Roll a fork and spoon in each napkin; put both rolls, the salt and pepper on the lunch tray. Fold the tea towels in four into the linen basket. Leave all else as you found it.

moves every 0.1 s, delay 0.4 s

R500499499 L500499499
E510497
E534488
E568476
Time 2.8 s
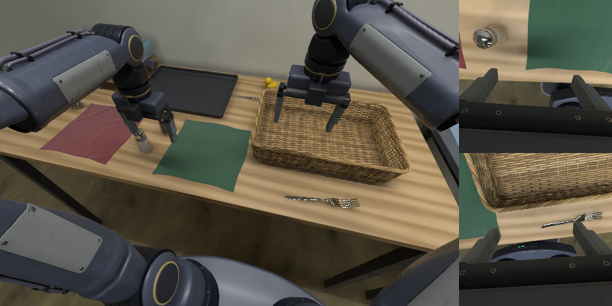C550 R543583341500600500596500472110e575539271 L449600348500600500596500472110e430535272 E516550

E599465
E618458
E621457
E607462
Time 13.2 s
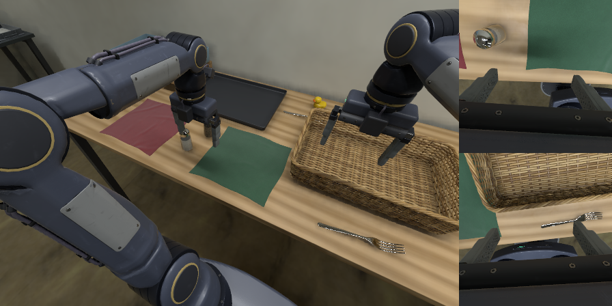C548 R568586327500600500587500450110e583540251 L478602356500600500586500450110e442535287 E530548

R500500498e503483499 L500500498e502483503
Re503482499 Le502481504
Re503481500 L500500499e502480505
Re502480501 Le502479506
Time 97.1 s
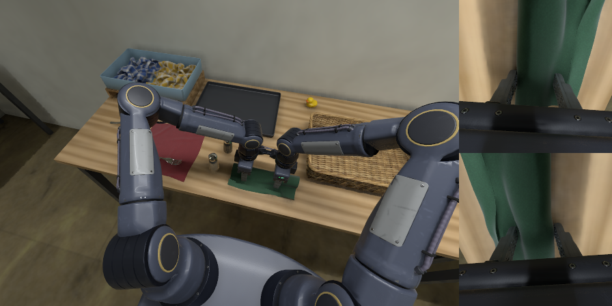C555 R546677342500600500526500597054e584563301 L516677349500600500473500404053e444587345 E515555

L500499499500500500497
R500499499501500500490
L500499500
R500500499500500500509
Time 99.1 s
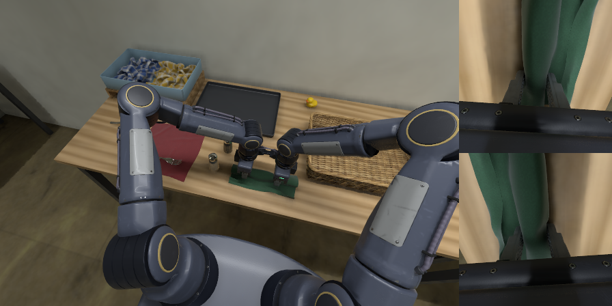C555 R546677342500600500526500597034e584563301 L516677349500600501473500404032e444587345 E515555

hold
L500499499500500500496
R500500499500500500496
L500499499500500500497
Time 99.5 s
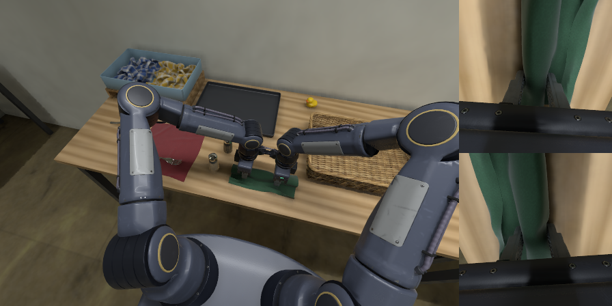C555 R546677341500600500526500597034e585563301 L516677349500600500473500404028e444587345 E515555

R500500499500500500496
hold
hold
R500499499500500500496 L499500499500500500496
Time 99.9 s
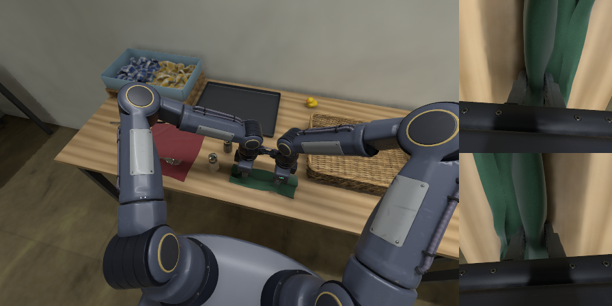C555 R546677341500600500526500597026e585563301 L516677349500600500473500404021e444587345 E515555

hold
R500499499500500500496 L500499499500500500496
L500499499
L500499499500500500496
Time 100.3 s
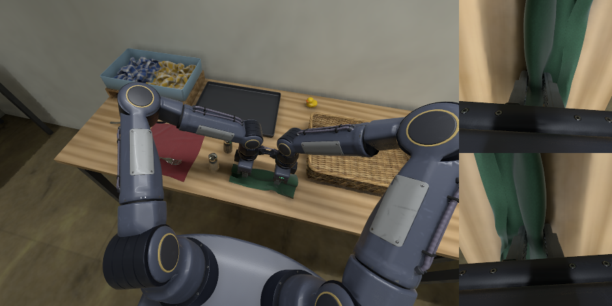C555 R546677341500600500526500597020e585563301 L516677349500600500473500404017e444587345 E515555

R500500500501501500496
hold
L500500498
R500499500500500500500
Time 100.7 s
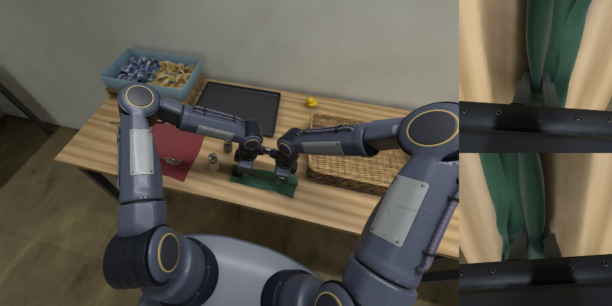C555 R546677341500600499526501597019e585563301 L516677349500600500473500404012e444587345 E515555

L500500498500500500497
hold
hold
hold
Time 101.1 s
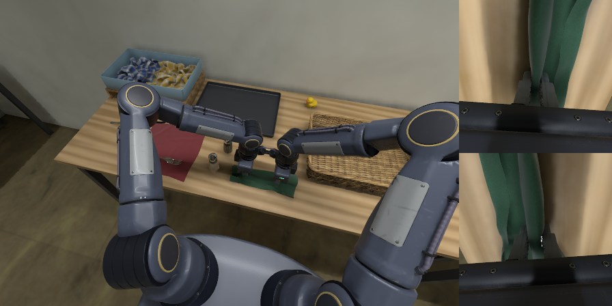C555 R546677341500600500526500597018e585563301 L516677349500600500474500404012e444587345 E515555

L500500498500501500497
hold
hold
hold
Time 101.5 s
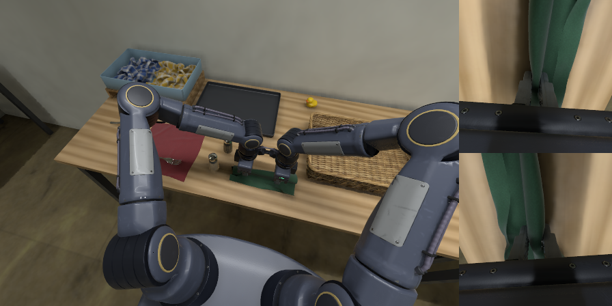C555 R546677341500600500525500597019e585563301 L516677349500600500474500403010e444587345 E515555

hold
hold
hold
hold
hold
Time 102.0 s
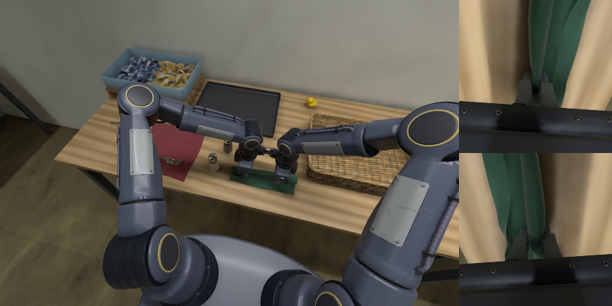C555 R546677341500600500525500597018e585563301 L516677349500600501474500403009e444587345 E515555

R499499500
hold
hold
hold
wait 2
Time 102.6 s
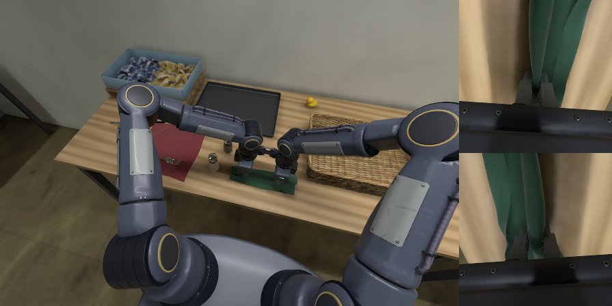C555 R546677341500600500526500597018e585563301 L516677349500600501474500403009e444587345 E515555

hold
hold
hold
hold
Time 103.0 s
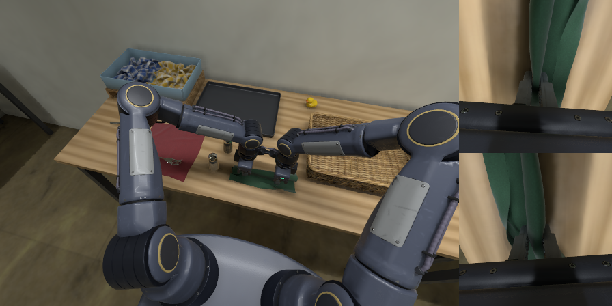C555 R546677341500600500526500597018e585563301 L516677349500600501474501403009e444587345 E515555

hold
hold
hold
hold
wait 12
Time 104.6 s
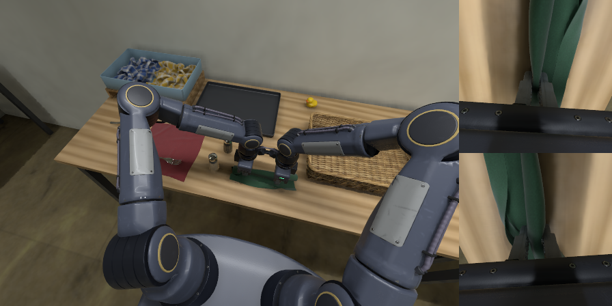C555 R546677341500600500526500597018e585563301 L515677349500600501474500403009e444587345 E515555

hold
hold
hold
hold
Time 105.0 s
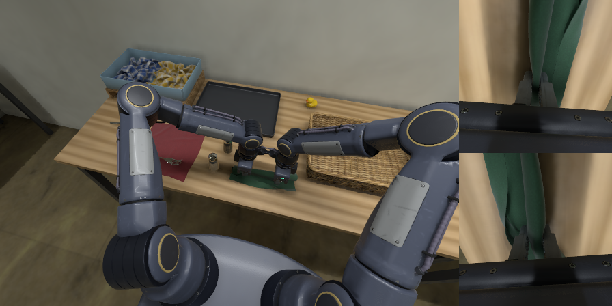C555 R546677341500600500526500597018e585563301 L515677349500600501474500403009e444587345 E515555

hold
hold
hold
hold
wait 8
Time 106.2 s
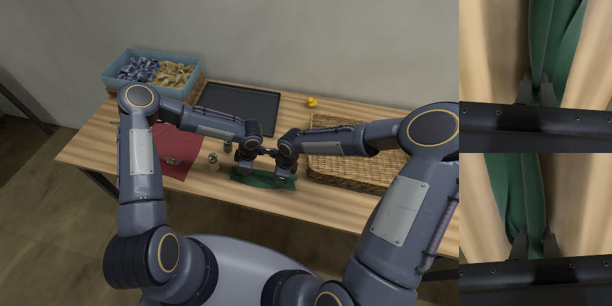C555 R546677341500600500526500597018e585563301 L515677349500600501474500403009e444587345 E515555

hold
hold
hold
hold
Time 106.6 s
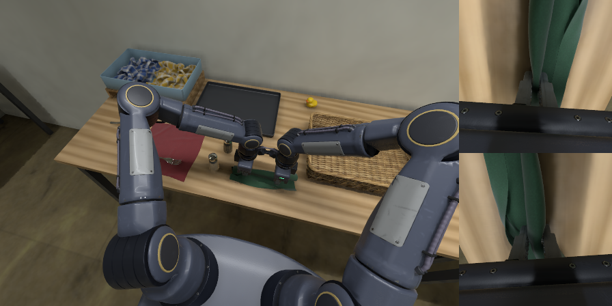C555 R546677341500600500526500597018e585563301 L515677349500600501474500403009e444587345 E515555

hold
R499493501 L501494498
R499486501 L501487498
R499482500 L501483498
R499482500 L501483498
R500483503 L502484500
R501485505 L502485502e498498499
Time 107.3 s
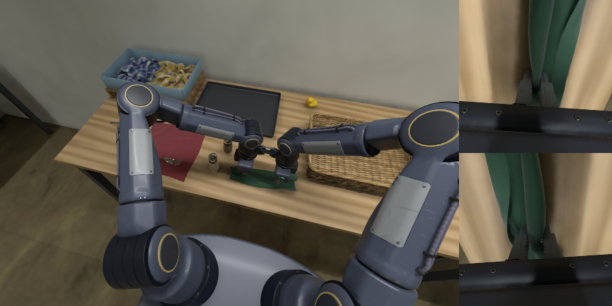C555 R546675341500600500526500597018e585563300 L515675349500600501474500403009e444586345 E515555

R501485506 L503485503
R501484507 L503485504
R501484507 L503485504
R500485507 L503485504
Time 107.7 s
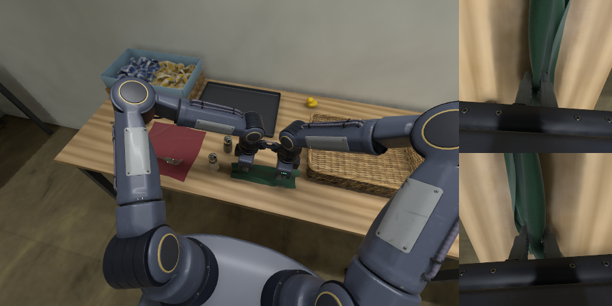C555 R546668342500600500526500597018e586559297 L516668350500600501474501403009e443582343 E515555

R501486508 L503486505
R501487508 L503487506
R501487508 L503487506
R501487508 L503488505
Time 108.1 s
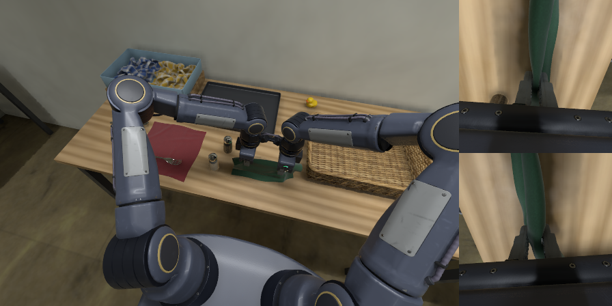C555 R547662345500600500526500597018e586557295 L517662353499600501474500403009e443580342 E515555

R501491506 L503492502
hold
hold
hold
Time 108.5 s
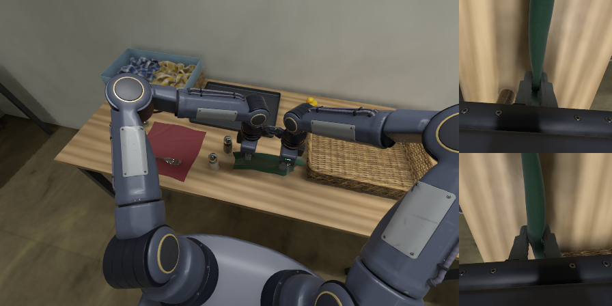C555 R548657348500600500526500597018e586557294 L518657356500600501474500403009e444578342 E515555

hold
hold
hold
hold
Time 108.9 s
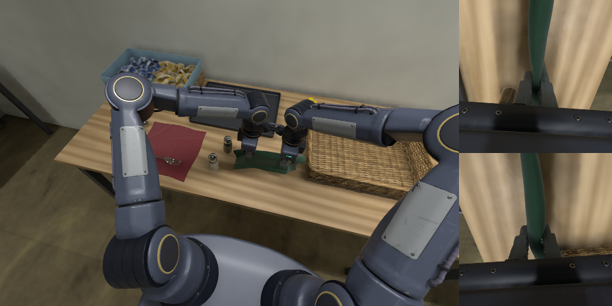C555 R548656349500600500526500597018e586557294 L518656357500600501474500403009e444578341 E515555

hold
hold
hold
hold
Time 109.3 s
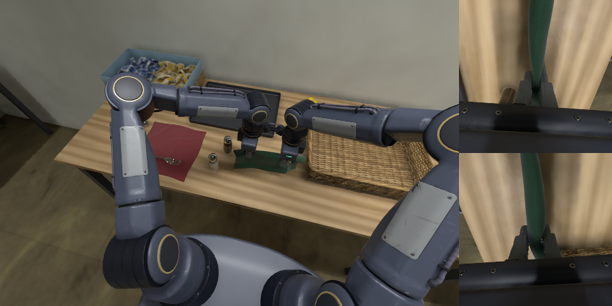C555 R548656349500600500526500597018e586557294 L518656357500600501474500403009e444578341 E515555

hold
hold
hold
hold
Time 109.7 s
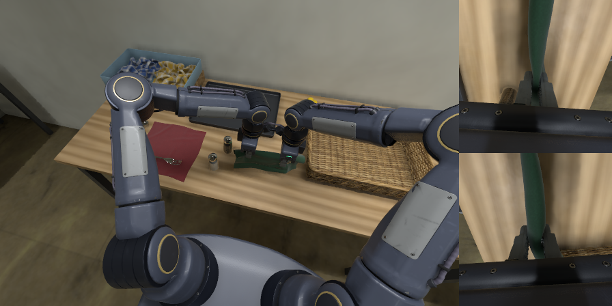C555 R548656349500600500526500597018e586557294 L518656357500600501474500403009e444578341 E515555

hold
hold
hold
hold
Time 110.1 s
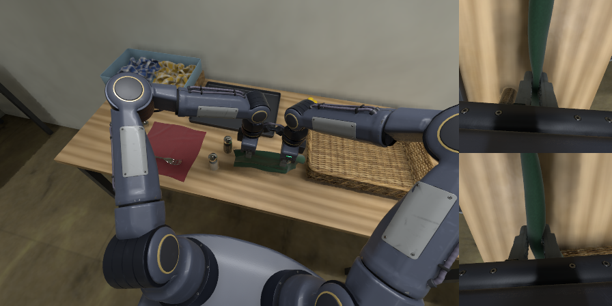C555 R548656349500600500526500597018e586557294 L518656357500600501474501403009e444578341 E515555

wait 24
R499499500
hold
hold
hold
hold
hold
hold
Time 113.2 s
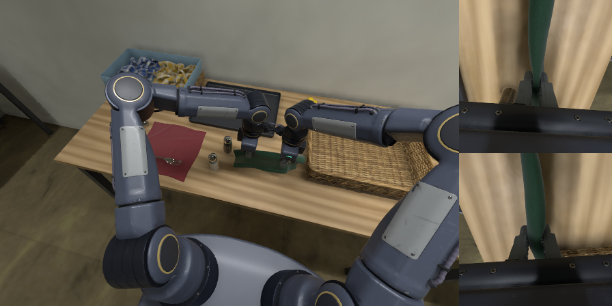C555 R548656348500600500526500597018e586557294 L518656357500600501474501403009e444578341 E515555

R499505499 L500505497
R498512498 L500512496
R498515498 L500515495e500511505
R498514497 L500514494
R497512495 L499512492
R497510493 L498510490
R497508493e501504503 L498509490
R497508493 L498509490
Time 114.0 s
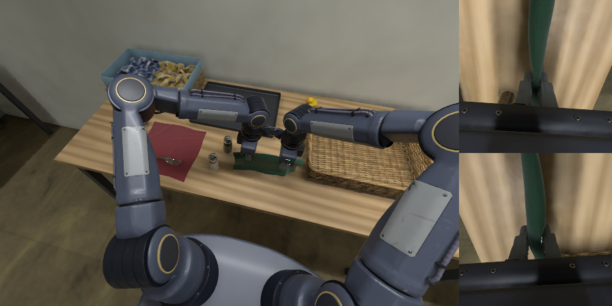C555 R548661348500600500526500597018e586558295 L517661356500600501474501403009e444580342 E515555

R497508493 L498508490
R497508492 L498508489
R496507491 L498507488
R496506490 L498506487
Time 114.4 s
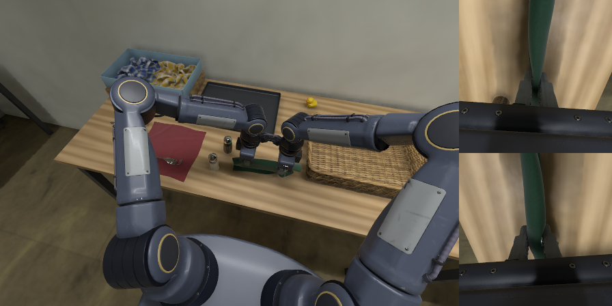C555 R547666345500600500525500597018e586559297 L517666353500600501474501403009e443582343 E515555

R496505489 L498506487
R496505489 L497506486
R495505489 L497506486e497505501
R496505489 L497506486
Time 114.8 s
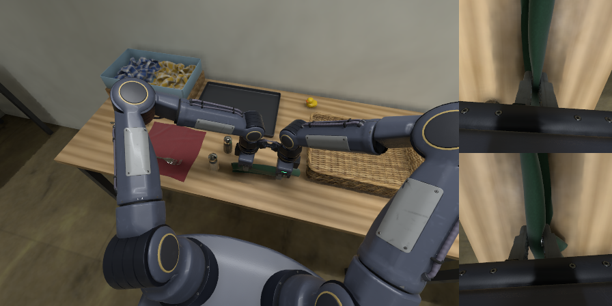C555 R546669342500600500525500597018e586560297 L516669350500600501474501403009e443582343 E515555

R496505488499501500500 L497505486498501500500
R496504488498501501500 L497504485497501500500
R496504487497501501500 L496504484496501501500
R496504488496500501500 L497504485495501501500
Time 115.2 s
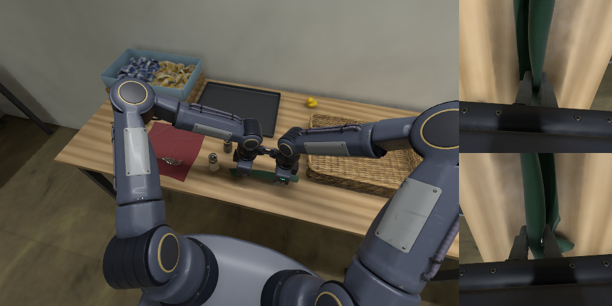C555 R544672337500600500526500597018e585559297 L514672345500600501474501403009e442583343 E515555

R497502494492500502500 L498503491491501502500
R499500500488501504500 L500500498487501504500
R500499503486501505500 L502498501485501504500
R501498504486501505500 L503498501484501504500
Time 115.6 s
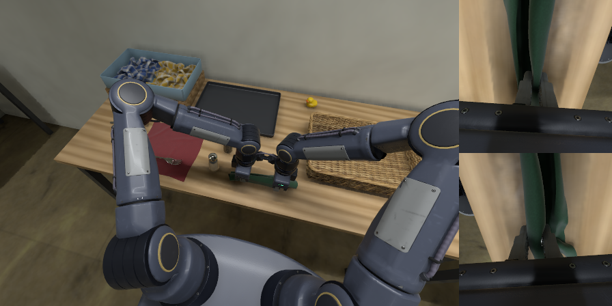C555 R543674331499600496526504597018e585560298 L513674339499600497474497403009e442584344 E515555

R500497505486501505500 L502498502485501504500e509521507
R501497507487501505500 L502497504485501504500
R501497508487501504500 L503497505485501503500
R502497507488500504500 L503497504486501503500
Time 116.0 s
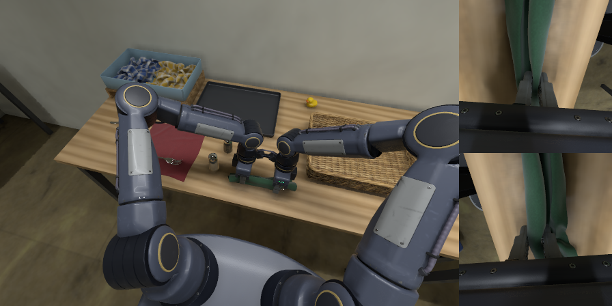C555 R543675331494597478525523594018e588567302 L512674339494598480475479406009e444589346 E515555

R500498504492500503500 L502498502491501502500
L501498499
R499498500
hold
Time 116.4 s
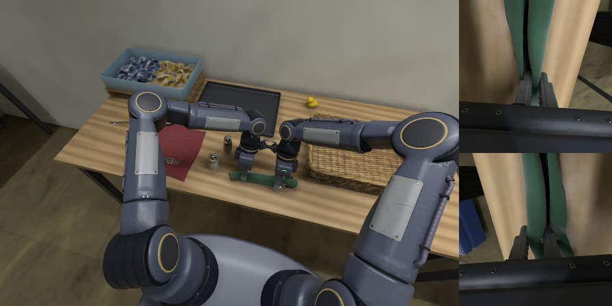C555 R543674333489592461524540588018e589574306 L513674342489592462477460411009e447595348 E515555

hold
hold
hold
hold
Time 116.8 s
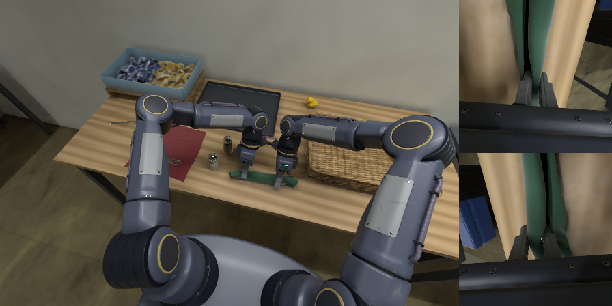C555 R544673334487588455522547585018e589578308 L514673343487589456478454414009e450597348 E515555

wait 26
R499499500501501500490 L500499498499501500505
L500498498500501500500
R500499501501501500515 L501498498500501499514
R500498501501501500506 L501498498500501499500
R500498501501501499518 L501498499500501499522
R500498500
R500497500501500500519 L500498500501500500507
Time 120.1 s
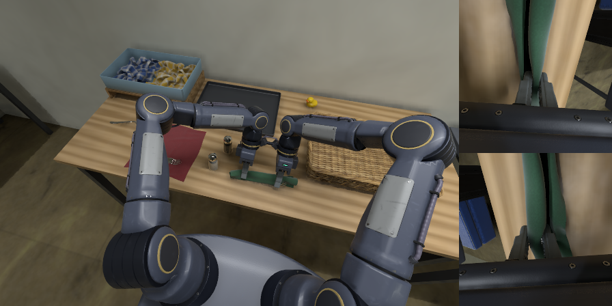C555 R544673334487588455522547586018e589577308 L513673343486589456478454414009e450597348 E515555

R500494502502500500500 L500495502
R501492503502500499513 L501491504502500499507
R501491504502500499500 L501489504503500499500
R501490505502500499500 L501490504503500499500
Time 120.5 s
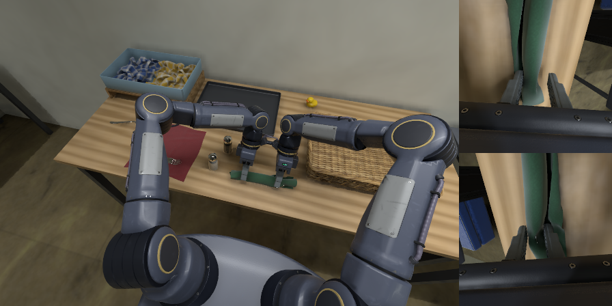C555 R544673335487589456523546586024e589577307 L514673343487589456476454414036e450597348 E515555

R502489505503500499500 L502490505503500499500
R503488506504500499500 L502488507503500499500
R502488506504500499500 L502487507504500499500
R502487507504500499504 L502488506504500499504
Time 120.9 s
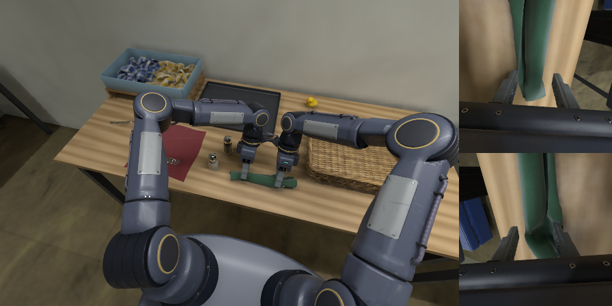C555 R544669337488590459523543587050e589574306 L514669345488591459476458413050e449593347 E515555

R502488506504500499500 L502488506504500499500e499496499
R502488506504500499505 L502488507504500499505
R502488506504500499500 L502488507504500499500
R502488506504500498500 L502488506504500499500
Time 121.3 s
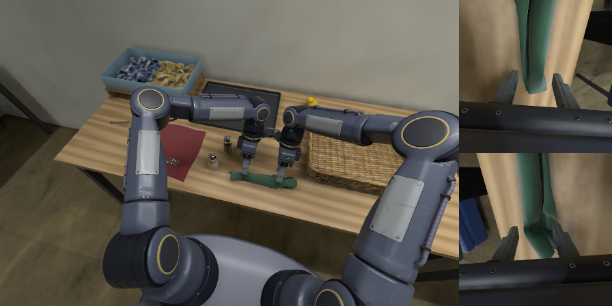C555 R545665340489593464524538589050e588570304 L515664348489593464475462411050e449590346 E515555

R502488507505500498500 L502488506506500498500
R502489506507500498500 L502489506507500497500
R502490506508500498500 L502490506507500498500
R502489506508500498500 L502490506508500498500
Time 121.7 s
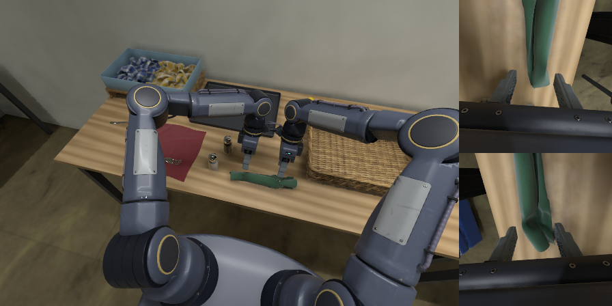C555 R546660343490594468525533591055e588568302 L516660350490594469475467409055e449588346 E515555

R503490507507500498500 L503490506508500498500
R502490506507500498500 L502490506507500498500
L501494504504500498500
R500497500
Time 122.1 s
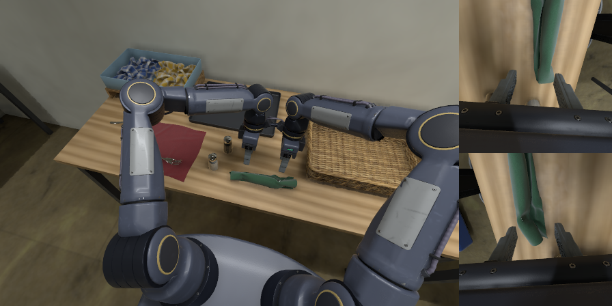C555 R547656346493597478525523594055e588563299 L517656354493597477474476406055e448584344 E515555

hold
hold
R500490497504500498492 L494490506504499499492
R500480494508500497485e502484484 L488481513508497498485
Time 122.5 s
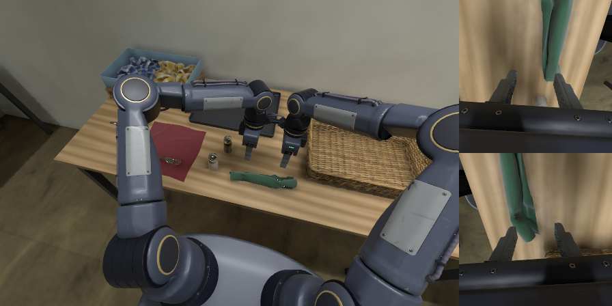C555 R548652349496599486526514596055e587560296 L518652356496599487474486405055e446580343 E515555

R499475492510500497500 L484475516509497498500e482485490
R500478492508500498482 L483477517509497498482e483488490
R501486490505500499500 L477486524505496499500e482494492
R503495486502500499489 L472494529502495499500e483501496
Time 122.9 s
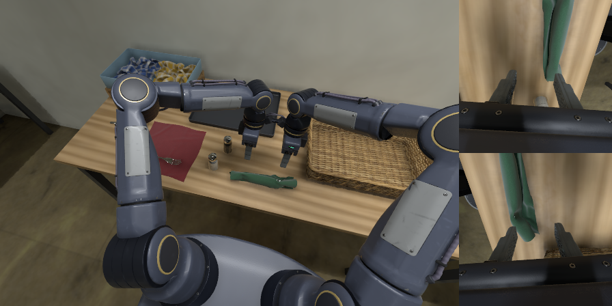C555 R548650348497599490526510596055e587556292 L516650358497600490474490404055e443576340 E515555

R503499484 L468499532500494500500
R502500482500500500497 L466500533500494500495
R502499483 L467499531500494500500
R503499483500500500497 L467499531501494500500
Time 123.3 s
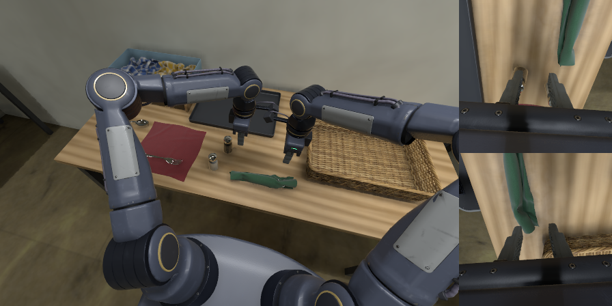C555 R548642345500600500526500597037e588551286 L509643366500600500479500402037e437573338 E515555

R503499483 L468499532501494501500e492509502
R502500484 L470499529500495501500
R502500489 L481500518500497500500
L493500506501499500503
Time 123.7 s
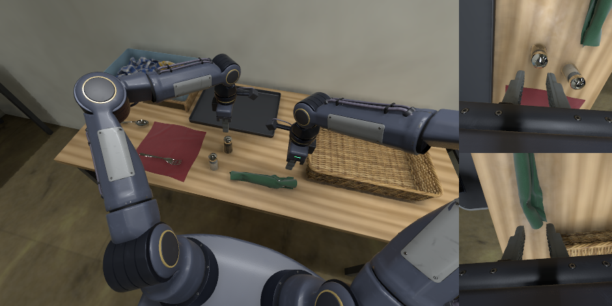C555 R549643338500600501526499596031e589548281 L495643380501600500488500401032e431575337 E515555

hold
hold
hold
L501499498500500500497
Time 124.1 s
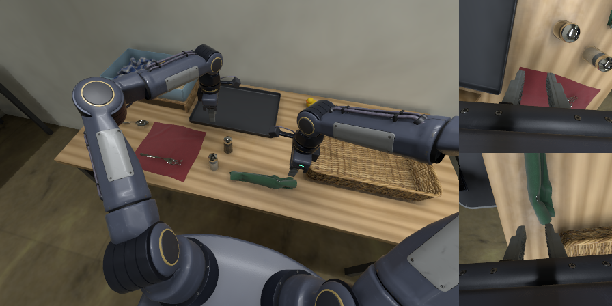C555 R550643333500600501526499596028e590546277 L484643392500600500495500400032e428578337 E515555

R500499499
L500499499
hold
hold
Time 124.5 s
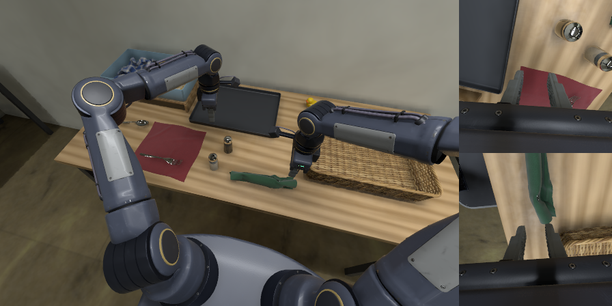C555 R550643332500600500526500596028e590546277 L483643392500600500495500400035e428578337 E515555

hold
B500502500
B500509500
B500518500
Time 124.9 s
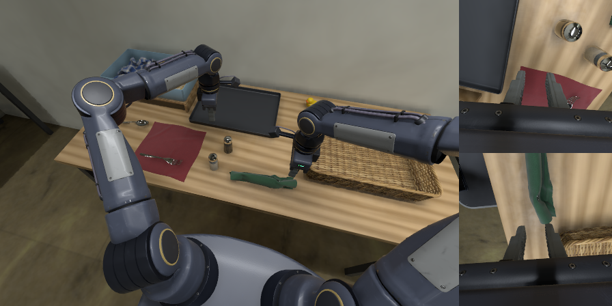C555 R550643332500600500526500596028e590546277 L483643392500600500495500400030e428578337 E515555

B500528500
B499537500
B499545500
B499552500
B499558501
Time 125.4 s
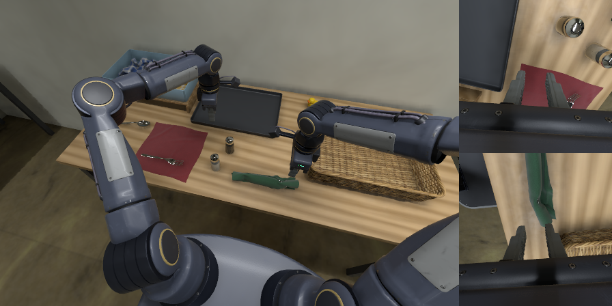C555 R550643333500600500526500596028e589546277 L483643392500600500495500400030e427578337 E515555

B499564501
B499567501
B499569500
B499571500
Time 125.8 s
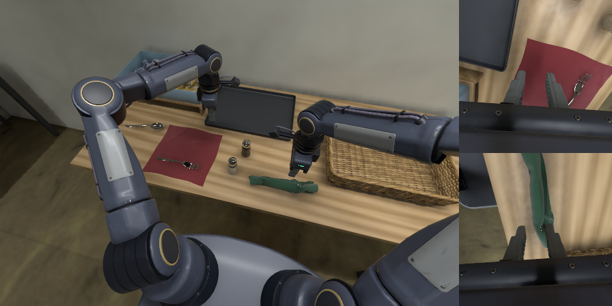C555 R550643333500600500526500596028e586546278 L483643392500600500495500400030e424578338 E515555

B499569500
B499567501
B499565501
B499560501
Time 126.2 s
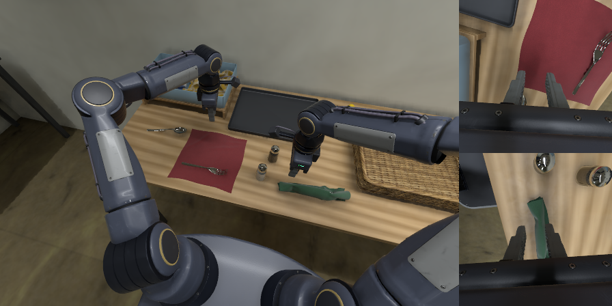C555 R550643332500600500526500596028e590546277 L483643392500600500495500400030e428578337 E515555

B499553500
B500547500
B500538500
B500530500
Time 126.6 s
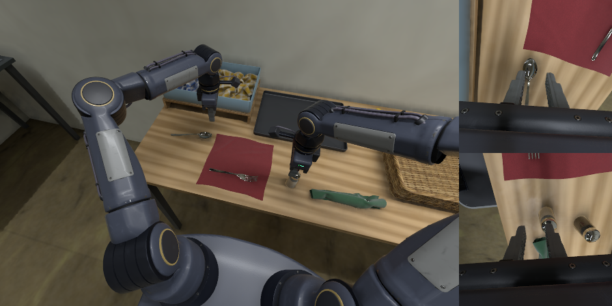C555 R550643332501600500526500596028e590546276 L484643392500600500495500400030e429578337 E515555

B499520500
B500510500
hold
hold
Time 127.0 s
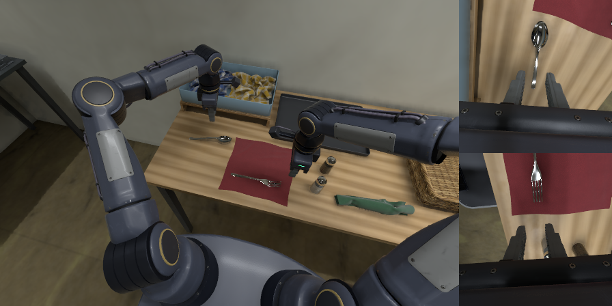C555 R551643332501600500526500596028e590546277 L484643392500600500495500400030e428578337 E515555

hold
hold
L500499499 E497500
E484500
